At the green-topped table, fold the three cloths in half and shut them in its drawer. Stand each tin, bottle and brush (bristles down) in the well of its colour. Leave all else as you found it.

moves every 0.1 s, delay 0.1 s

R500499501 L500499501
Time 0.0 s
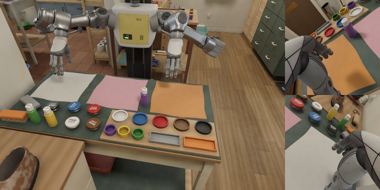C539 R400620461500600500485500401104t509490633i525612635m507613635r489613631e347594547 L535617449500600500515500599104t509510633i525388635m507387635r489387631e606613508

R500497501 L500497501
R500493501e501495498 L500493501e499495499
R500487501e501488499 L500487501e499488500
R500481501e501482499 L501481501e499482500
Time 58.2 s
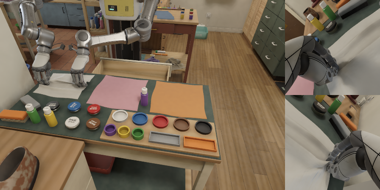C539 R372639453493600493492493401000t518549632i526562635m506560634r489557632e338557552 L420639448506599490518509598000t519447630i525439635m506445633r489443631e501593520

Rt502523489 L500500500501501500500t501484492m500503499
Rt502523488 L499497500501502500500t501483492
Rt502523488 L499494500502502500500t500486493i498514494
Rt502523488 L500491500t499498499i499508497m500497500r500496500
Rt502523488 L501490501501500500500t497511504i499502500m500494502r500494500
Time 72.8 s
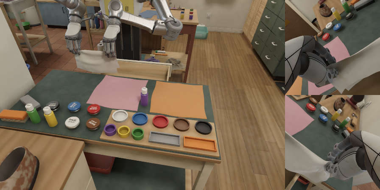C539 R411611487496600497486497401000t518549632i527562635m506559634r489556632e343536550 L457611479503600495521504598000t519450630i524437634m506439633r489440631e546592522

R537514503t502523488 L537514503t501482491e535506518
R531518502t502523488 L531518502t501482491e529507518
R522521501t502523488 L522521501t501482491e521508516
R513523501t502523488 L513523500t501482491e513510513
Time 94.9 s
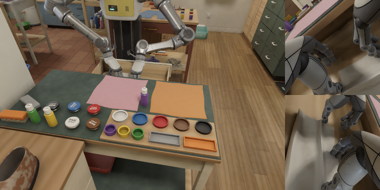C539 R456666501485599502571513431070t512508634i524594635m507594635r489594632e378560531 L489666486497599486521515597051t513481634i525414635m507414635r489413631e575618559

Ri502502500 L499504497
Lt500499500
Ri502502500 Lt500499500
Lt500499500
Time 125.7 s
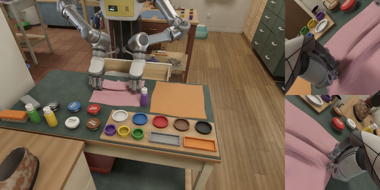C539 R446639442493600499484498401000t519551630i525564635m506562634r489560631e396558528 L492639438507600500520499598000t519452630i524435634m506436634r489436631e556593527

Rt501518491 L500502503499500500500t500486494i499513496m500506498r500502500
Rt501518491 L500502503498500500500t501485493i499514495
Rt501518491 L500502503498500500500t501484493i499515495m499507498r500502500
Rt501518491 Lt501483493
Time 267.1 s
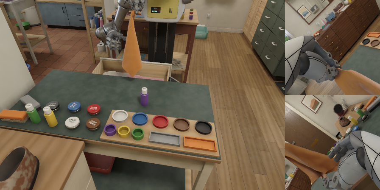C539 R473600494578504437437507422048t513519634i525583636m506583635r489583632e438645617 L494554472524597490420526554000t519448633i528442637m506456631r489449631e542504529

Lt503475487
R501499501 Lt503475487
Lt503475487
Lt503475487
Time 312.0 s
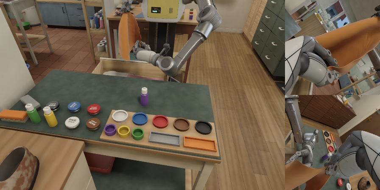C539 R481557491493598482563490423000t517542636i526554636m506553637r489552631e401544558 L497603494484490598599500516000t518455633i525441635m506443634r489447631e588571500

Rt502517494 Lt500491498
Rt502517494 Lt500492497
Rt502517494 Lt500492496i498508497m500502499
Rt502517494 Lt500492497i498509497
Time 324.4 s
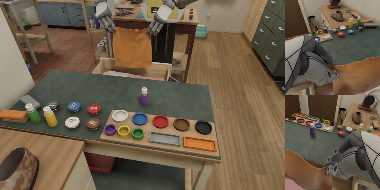C539 R460587506543590492482500402000t517542636i525554636m506552636r489552631e384549599 L511587497453588508518500598000t518455634i525441636m507443635r489448631e626521509

Rt502517494 Lt501491497
Rt502517494 Lt501491497
Rt502517494 Lt501491497
Rt502517494 Lt501491497
Rt502517494 Lt501491497
Rt502517495 Lt501491497
Rt502517495 Lt501491497
Rt502517494 Lt501491497
Rt502517494 Lt501491497
Rt502517494 Lt501491497
Rt502517494 Lt501491497
Rt502517494 Lt501491497
Rt502517494 Lt501491497
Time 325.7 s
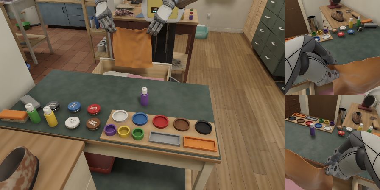C539 R460587506543590492482500402000t517542636i525554636m506552636r489552631e384549599 L511587497453588508518500598000t518455634i525441636m507443635r489448631e626521509

Rt502517494 Lt501491497
Rt502517494 Lt501491497
Rt502517494 Lt501491497
Rt502517495 Lt501491497
Rt502517495 Lt501491497
Rt502517494 Lt501491497
Rt502517494 Lt501491497
Rt502517494 L502500501t501491497
R502501503t502517494 L502502503t501491497e497497500
R502503504t502517494 L502505505500499499500t501491497e495499498
R501506507t502517494 L502508506t501491497
R501509508t502517494 L503512507500500499500t501491497
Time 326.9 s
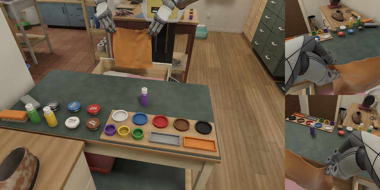C539 R460588507543590492482500402000t517542636i525554636m506552636r489552631e384549600 L511588498454588508518500598000t518455634i525441636m507443635r489448631e625521509

R502511508t502517494 L503514508t501491497m500502499
R502512508t502517494 L503515509500500499500t501491497
R502512508t502517495 L502515508500500498500t501491497
R501511507t502517495 L502514506t501491497
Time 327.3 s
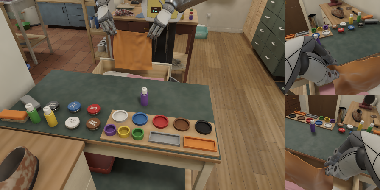C539 R461592509543590492482500402000t517542635i525554636m506552636r489552631e384549603 L512593500455589508518500598000t518455634i525441636m507443635r489448631e624526507

R501511505t502517494 L502513505t501491497
R502512503t502517494 L502513503499500499500t501491497e496509496
R502512502t502517494 L501513502t501491497e495508496
R501512502500500501500t502517494 L501513502t501491497e495510497
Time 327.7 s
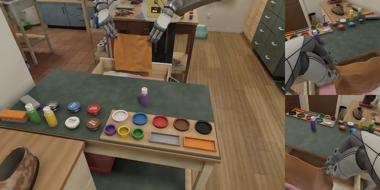C539 R461597511543590492482500402000t517542636i525554636m506552636r489552631e384550604 L512599502457590508518500598000t518455634i525441636m507443635r489448631e622530505

R501512502t502517494 L501513502t501491497
R502512502500500501500t502517494 L501512502500500499500t501491497
R502511501500500501500t502517494 L501511501t501491497
R501511501500500501500t502517494 L501511501t501491497
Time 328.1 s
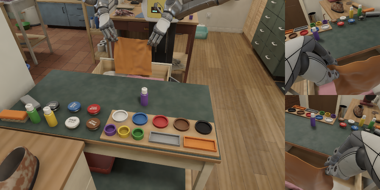C539 R461604512543590492482500402000t517542636i525554636m506552636r489552631e383553604 L512606503458590507518500598000t518455634i525441636m507443635r489448631e621534504

R500510500t502517494 L501510500t501491497
R501509499t502517495 L501510499t501491497
R501509497t502517495 L501509497t501491497
R500508495t502517494 L500508494t501491497
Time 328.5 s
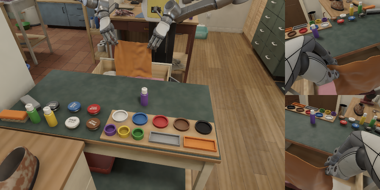C539 R461608511542590492482500402000t517542636i525554636m506552636r489552631e384555603 L512611502458591507518500598000t518455634i525441636m507443635r489448631e620538503

R499508492t502517494 L499508492t501491497
R499507491t502517494 L499508491t501491497e498505499
R500508491t502517494 L500508490t501491497e500503499
R500508491t502517494 L500508491t501491497
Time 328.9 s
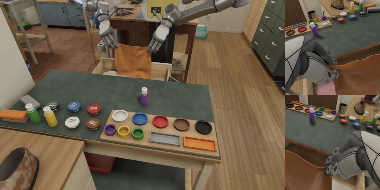C539 R460612508542590493482500402000t517542636i525554636m506552636r489552631e384560600 L512614499458591507518500598000t518455634i525441636m507443635r489448631e620541502

R499509490500500501500t502517494 L500508490t501491497
R499509490t502517494 L499509490t501491497
R499509489t502517494 L499510489500500499500t501491497
R500509489500500501500t502517494 L499510489t501491497
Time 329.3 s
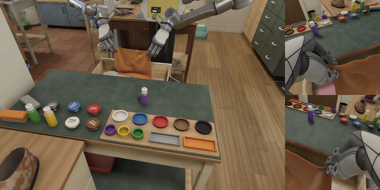C539 R459617504542591493482500402000t517542635i525554636m506552636r489552631e385564597 L511618494458591507518500598000t518455634i525441636m507443635r489448631e620544502

R499509489t502517495 L499509490499500499500t501491497
R499509490t502517495 L499509490t501491497
R499509490499501501500t502517494 L499509490t501491497
R500509490t502517494 L500509490t501491497
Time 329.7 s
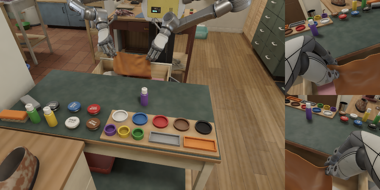C539 R459621499541591493483501402000t517542636i525554636m506552636r489552631e386568593 L510623489460591507518500598000t518455634i525441636m507443635r489448631e618547501

R500508491499500501500t502517494 L500508491t501491497e498505499
R500508492t502517494 L500508491498500500500t501491497e496506499
R499507492498500501500t502517494 L499508492t501491497e496508499
R500507492497500500500t502517494 L500508492498500501500t501491497e499509499
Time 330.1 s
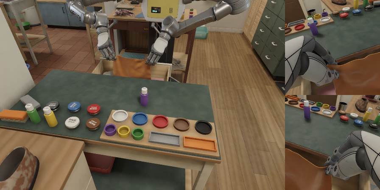C539 R458625494540591492482499402000t517542636i525554636m506552636r489552631e387572590 L510627485460591506518501598000t518455634i525441636m507443635r489448631e617549501

R499507493t502517494 L500507493498500501500t501491497e500510499
R499505494498501501500t502517494 L500504494497500501500t501491497e499508499
R501504496498501501500t502517494 L500504496t501491497
R501501497498500500500t502517495 L501502497t501491497
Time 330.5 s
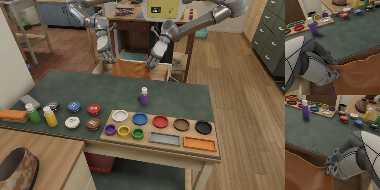C539 R457629491540591490482497402000t517542635i525554636m506552636r489552631e388575589 L509630481459591504518504598000t518455634i525441636m507443635r489448631e617553501

Rt502517495 L501501499499500500500t501491497
Rt502517495 Lt501491497
Rt502517494 Lt501491497
Rt502517494 Lt501491497
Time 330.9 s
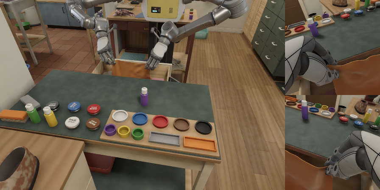C539 R457629490540591488482495402000t517542636i525554636m506552636r489552631e388576589 L509631480459591502518505598000t518455634i525441636m507443635r489448631e617554501

Rt502517494 Lt501491497
Rt502517494 Lt501491497
Rt502517494 Lt501491497
Rt502517494 Lt501491497
Rt502517494 Lt501491497
Rt502517494 Lt501491497
Rt502517494 Lt501491497
Rt502517494 Lt501491497
Rt502517494 Lt501491497
Rt502517495 Lt501491497
Rt502517495 Lt501491497
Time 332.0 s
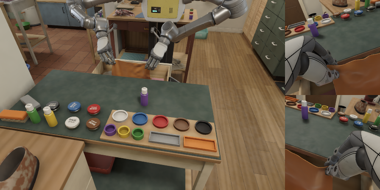C539 R457629490540591488482495402000t517542635i525554636m506552636r489552631e388576589 L509631480459591502518506598000t518455634i525441636m507443635r489448631e617554501

Rt502517494 Lt501491497
Rt502517494 Lt501491497
Rt502517494 Lt501491497
Rt502517494 Lt501491497
Rt502517494 Lt501491497
Rt502517494 Lt501491497
Rt502517494 Lt501491497
Rt502517494 Lt501491497
Rt502517494 Lt501491497
Rt502517495 Lt501491497
Rt502517495 Lt501491497
Rt502517494 Lt501491497
Rt502517494 Lt501491497
Rt502517494 Lt501491497
Rt502517494 Lt501491497
Rt502517494 Lt501491497
Rt502517494 Lt501491497
Rt502517494 Lt501491497
Rt502517494 Lt501491497
Rt502517494 Lt501491497
Rt502517495 Lt501491497
Rt502517495 Lt501491497
Rt502517494 Lt501491497
Rt502517494 Lt501491497
Rt502517494 Lt501491497
Rt502517494 Lt501491497
Rt502517494 Lt501491497
Rt502517494 Lt501491497
Rt502517494 Lt501491497
R501500502t502517494 L501500502t501491497
R502501503t502517494 L501501502t501491497
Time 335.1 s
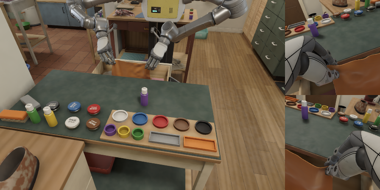C539 R457629490540591488482495402000t517542636i525554636m506552636r489552631e388576589 L509631480459591502518506598000t518455634i525441636m507443635r489448631e617554501

R502503506499500501500t502517495 L501503503499500500500t501491497
R502504508499501501500t502517495 L502504504t501491497
R503506509499501501500t502517494 L502505506498501500500t501491497
R504507510t502517494 L502506507498501500500t501491497
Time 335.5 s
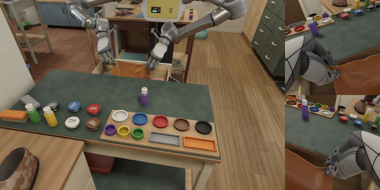C539 R458631492539591487482494402000t517542636i525554636m506552636r489552631e388576591 L509632481460591502518506598000t518455634i525441636m507443635r489448631e617555501

R503509511499501501500t502517494 L501507508498501500500t501491497
R503509512t502517494 L502508507498501500500t501491497
R503509512499501501500t502517494 L502508507498501500500t501491497
R503509512499501501500t502517494 L502508508498501500500t501491497
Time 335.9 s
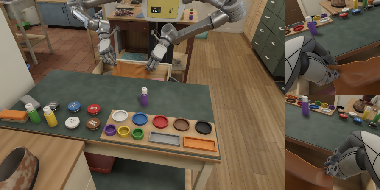C539 R458635496538591485480493402000t517542636i525554636m506552636r489552631e388578593 L509636484460592499520509598000t518455634i525441636m507443635r489448631e617559501

R503510512499501501500t502517494 L502509509498501500500t501491497
R504511513499501500500t502517494 L502510509498501500500t501491497e497508500
R504511513499501501500t502517495 L503511509498501500500t501491497e496508500
R504512514499501501500t502517495 L502510510497501500500t501491497e498512501
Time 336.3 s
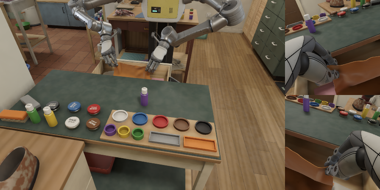C539 R459639500537591483479491403000t517542635i525554636m506552636r489552631e387581597 L510640487460592497521512597000t518455634i525441636m507443635r489448631e616563501

R503513514499502501500t502517494 L503511511497501499500t501491497
R504513514t502517494 L503511511497501499500t501491497
R503513512499501501500t502517494 L502511509498501500500t501491497
R503512510499501501500t502517494 L501511508498501500500t501491497
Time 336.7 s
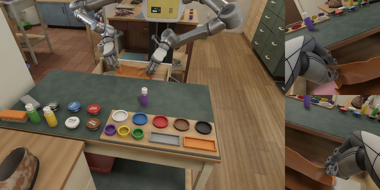C539 R460645506536592481477489403000t517542636i525554636m506552636r489552631e388585601 L511645491461592494523516596000t518455634i525441636m507443635r489448631e616569502

R502512508499501501500t502517494 L502511507498501500500t501491497
R502512507t502517494 L502511506498501500500t501491497
R502512506499501501500t502517494 L501511505t501491497e497508501
R502511505t502517495 L501511504499500500500t501491497
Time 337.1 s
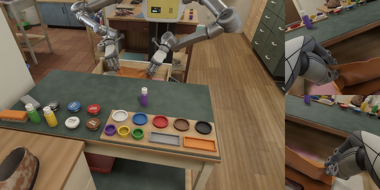C539 R461651509535592480476488404000t517542636i525554636m506552636r489552631e389589605 L511650493461592492524518595000t518455634i525441636m507443635r489448631e616574503

R502511504t502517495 L501510503498500499500t501491497
R502511504500501501500t502517494 L502510503498501499500t501491497
R501511503t502517494 L501509503t501491497
R501509502t502517494 L501508503t501491497
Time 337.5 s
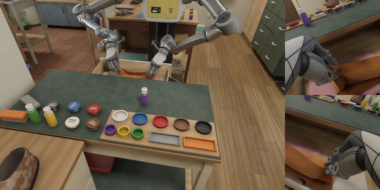C539 R461656511533592479475487404000t517542636i525554636m506552636r489552631e390593606 L511654495462592490525520595000t518455634i525441636m507443635r489448631e614578503

R501507502t502517494 L501507502499500500500t501491497
R501505501499501500500t502517494 L501505501t501491497
R501503501t502517494 L501503501t501491497
Rt502517494 Lt501491497
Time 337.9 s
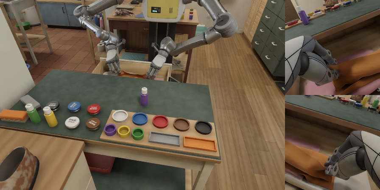C539 R461659511533592478474487404000t517542636i525554636m506552636r489552631e391596607 L511658495462592490525521594000t518455634i525441636m507443635r489448631e614581504

Rt502517495 Lt501491497
Rt502517495 Lt501491497
Rt502517494 Lt501491497
Rt502517494 Lt501491497
Rt502517494 Lt501491497
Rt502517494 Lt501491497
Rt502517494 Lt501491497
Rt502517494 Lt501491497
Rt502517494 Lt501491497
Rt502517495 Lt501491497
Rt502517495 Lt501491497
Rt502517494 Lt501491497
Rt502517494 Lt501491497
Rt502517494 Lt501491497
Rt502517494 Lt501491497
Rt502517494 Lt501491497
Rt502517494 Lt501491497
Rt502517494 Lt501491497
Rt502517495 Lt501491497i498509497
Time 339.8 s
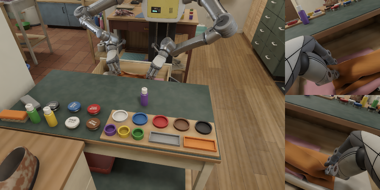C539 R461660511533592478474486404000t517542636i525554636m506552636r489552631e391596608 L511658495462592490525521594000t518455634i525441636m507443635r489448631e614581504

Rt502517495 Lt501491497
Rt502517494 Lt501491497
Rt502517494 Lt501490497
Rt502517494 Lt501490497i498509497
Rt502517494 Lt501490497m500503499
Rt502517494 Lt501490496i498510497
Rt502517494 Lt501490496
Rt502517494 Lt501489496
Rt502517495 Lt501489496
Rt502517495 Lt501488496
Rt502517494 Lt501488496
Rt502517494 Lt501488496
R500498500t502517494 L501498500t501488496
R500495500t502517494 L501496500501500500500t501488496
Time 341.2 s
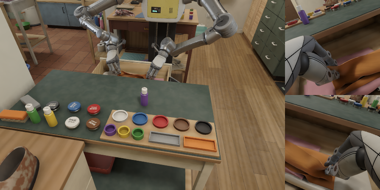C539 R461660511533592478474486404000t517542636i525554636m506552636r489552631e391596608 L511658495462592490525521594000t517456634i525442636m507444635r489448631e614581504

R500492499501499500500t502517494 L501493499t501488496e499491497
R500488498t502517494 L501490499502500500500t501488496
R499486496t502517494 L500488498502499500500t501488496i498510497m499503499
R500484495501499499500t502517494 L500486496503499501500t501488496
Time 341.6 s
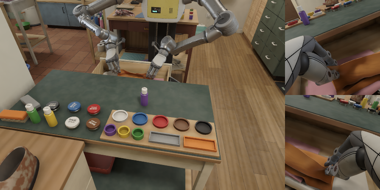C539 R461656510533592479475487404000t517542636i525554636m506552636r489552631e390594606 L511655495462592492525519595000t517456634i525442636m507444635r489448631e614578503

R500483494t502517495 L500485496t501488496
R499483494501499499500t502517495 L500485495502500500500t501487495e501484497
R499484493t502517495 L500485494502500500500t501487495e500484497
R499485493t502517494 L500485494t501487496m500503499e501486498
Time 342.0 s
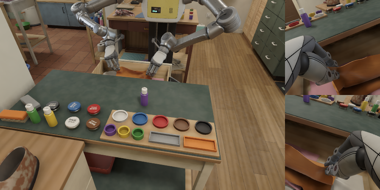C539 R460650508535592481476489404000t517542636i525554636m506552636r489552631e389589603 L511649492462592494524516596000t517456635i525443637m506445635r489448631e615573502

R499484493501500500500t502517494 L500486494501500500500t501487496e501487498
R499484492t502517494 L500486494t501487496e500487498
R499485491t502517494 L500486493t501487495i498510496e499487498
R499484490t502517494 L499484491t501487495
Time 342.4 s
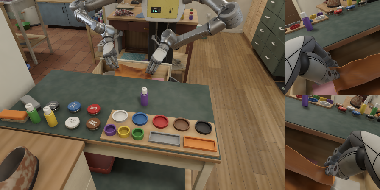C539 R460644504535592482476490403000t517542636i525554636m506552636r489552631e388585600 L510644490462592496524514596000t517456635i525442637m506445635r489448631e616567501

R499483489t502517494 L499484490t501487495
R499483488t502517494 L499484489t501487496
R499484488t502517494 L499486489t501487496
R499485487t502517494 L499487488t501487496i498511496
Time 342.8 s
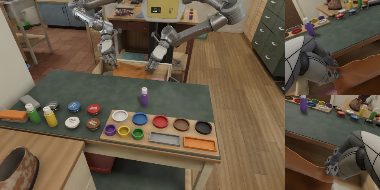C539 R459637499535592482476490403000t517542636i525554636m506552636r489552631e388582596 L509638485462592496524514596000t518455634i525442637m506445635r489448631e616561501

R499488488t502517494 L499489489t501488496
R499492489t502517495 L500492490t501488495e498490499
R499496490499500500500t502517495 L500495491t501488495
R499499491t502517494 L500499492t501488495
